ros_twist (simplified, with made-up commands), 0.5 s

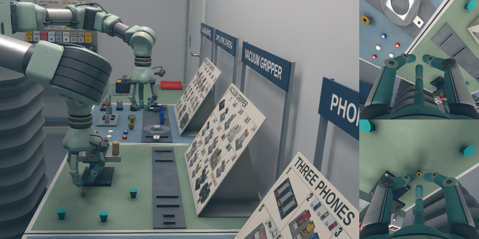R 331 -86 55, 0 -1 -100, -97 -26 0, 24, tips 0 -20 147, 17 10 146, -17 10 147. L 483 326 150, 0 0 -100, 93 -37 0, 17, tips 0 17 147, 14 -8 147, -15 -8 146. Base. Camera 504 -1087 523, 8 96 -28, 100 -7 4

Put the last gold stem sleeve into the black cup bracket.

right_twist: {linear: {x: 0.000, y: 0.002, z: -0.059}, angular: {x: 0.01, y: 0.00, z: 0.00}}
right_gripper: {position: 0.024}
right_thumb: {thumb_x: 0.000, thumb_y: 0.000, thumb_z: 0.000}
right_index: {index_x: 0.000, index_y: 0.000, index_z: 0.000}
right_middle: {middle_x: 0.000, middle_y: 0.000, middle_z: 0.000}
left_twist: {linear: {x: 0.000, y: 0.000, z: 0.000}, angular: {x: 0.00, y: 0.00, z: 0.00}}
left_gripper: {position: 0.017}
left_thumb: {thumb_x: 0.000, thumb_y: 0.000, thumb_z: 0.000}
left_index: {index_x: 0.000, index_y: 0.000, index_z: 0.000}
left_middle: {middle_x: 0.000, middle_y: 0.000, middle_z: 0.000}
cmd_vel: {linear: {x: 0.000, y: 0.000}, angular: {z: 0.000}}
